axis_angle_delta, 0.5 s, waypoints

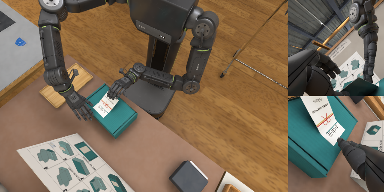R 578 -143 84, 2 -21 -98, 25 95 -20, 28, tips 47 87 62, 23 121 81, 2 134 77, -15 122 82, -34 103 72. L 476 -23 131, 91 -8 -40, -40 4 -91, 36, tips 14 -11 104, 17 -60 105, 3 -59 105, -10 -60 102, -23 -61 92. Base. Camera 709 240 861, -39 -16 -91, -50 87 6

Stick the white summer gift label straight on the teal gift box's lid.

right position: 0.0 0.0 0.0; rotation: -0.85 0.12 -0.51 0.2; gripper: 2.5; thumb: -0.1 0.0 0.1; index: 0.0 0.0 0.1; middle: 0.1 -0.5 0.8; ring: 0.0 0.0 0.0; little: 0.0 -0.1 0.0
left position: -0.8 0.9 0.5; rotation: 0.10 -0.68 0.73 0.2; gripper: 3.0; thumb: -0.1 -0.6 0.1; index: 0.0 0.0 0.0; middle: 0.0 0.0 0.0; ring: 0.0 0.0 0.0; little: 0.0 0.0 0.0
base: 0.0 0.0 0.0
